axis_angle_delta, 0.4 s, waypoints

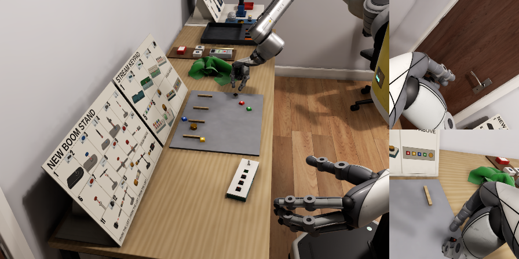R 517 -441 70, 19 19 -96, 70 -72 -1, 9, tips 16 32 134, 16 68 135, 7 47 80, -11 43 71. L 439 465 388, 84 -51 -20, -50 -86 10, 104, tips 9 10 133, 25 -112 135, 6 -113 135, -11 -113 131. Base. Camera 558 898 794, 9 -81 -58, -100 -8 -3

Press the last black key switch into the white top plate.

right position: 0.1 -2.2 -2.4; rotation: -0.42 -0.01 -0.91 1.7; thumb: 0.0 0.1 0.0; index: 0.0 0.0 0.0; middle: 0.0 0.0 0.0; ring: 0.0 0.0 0.0
left position: 0.0 0.0 0.0
base: 0.0 0.0 0.0
